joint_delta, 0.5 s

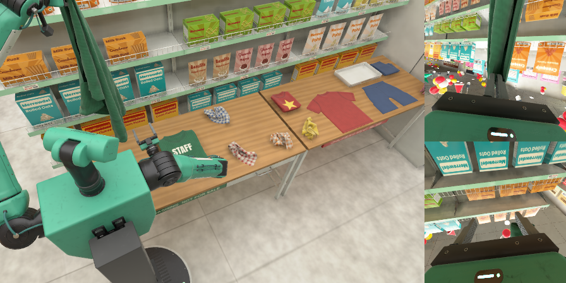R joints 10 49 -49 105 85 58 -56, 582 -296 1175, 90 4 44, 1 99 -10, 89. L joints 138 1 -60 59 -101 79 -144, 533 -135 1954, 78 -53 -34, 56 83 0, 5. Torso joints 905. Base. Camera -511 -100 2359, 54 -33 -77, -48 -87 4

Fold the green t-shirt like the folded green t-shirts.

R531373470397339658476493 L500500500500500499500499
